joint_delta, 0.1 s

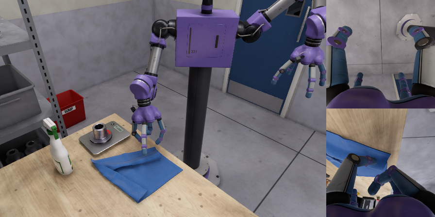R joints 23 12 105 76 -141 -26, 628 -279 62, 31 15 -94, 1 99 16, 41, tips 0 -29 177, -25 0 113, 0 32 179, -140 0 160. L joints -1 137 118 -70 81 -93, 444 406 299, 0 0 -100, 0 -100 0, 195, tips 0 110 179, 110 0 179, 0 -110 179, -110 0 179. Camera 1447 -177 816, -82 -4 -57, -5 100 0

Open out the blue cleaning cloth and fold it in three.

R507495490505480419499t500500500i500500500m500500500
